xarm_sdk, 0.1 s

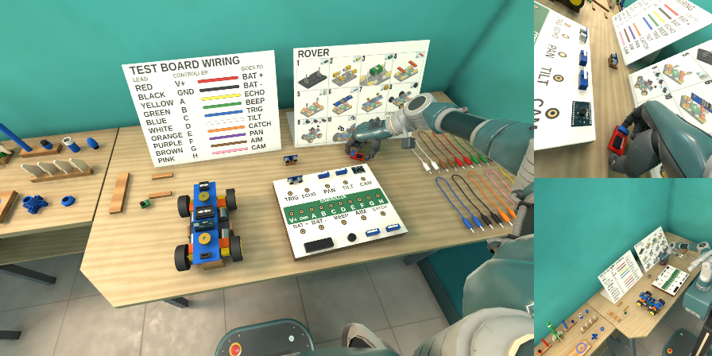R 578 -396 777, 0 0 -100, 54 84 0, 28, tips 15 17 124, 15 76 125, 6 43 74, -10 40 66, -21 39 60. Base. Head -10 54. Camera 125 -17 1359, 57 -9 -82, -17 -99 0
arm.set_servo_cartesian([577.5, -395.7, 776.9, -180.0, 0.3, 147.1])
arm.set_gripper_position(245)
arm.move_thumb(15.4, 17.0, 124.4)
arm.move_index(15.2, 75.8, 125.5)
arm.move_middle(6.4, 43.5, 74.4)
arm.move_ring(-9.7, 40.2, 66.2)
arm.move_little(-21.4, 39.3, 60.0)
base.move(0.0, 0.0, 0.0)
head.move(-9.6, 54.4)

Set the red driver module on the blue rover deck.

arm.set_servo_cartesian([577.8, -395.7, 777.0, -180.0, 0.3, 147.1])
arm.set_gripper_position(84)
arm.move_thumb(15.4, 22.1, 124.4)
arm.move_index(15.2, 69.2, 125.5)
arm.move_middle(6.5, 43.5, 74.8)
arm.move_ring(-9.7, 40.2, 66.4)
arm.move_little(-21.2, 39.3, 60.1)
base.move(0.0, -0.1, 0.0)
head.move(-9.7, 54.4)
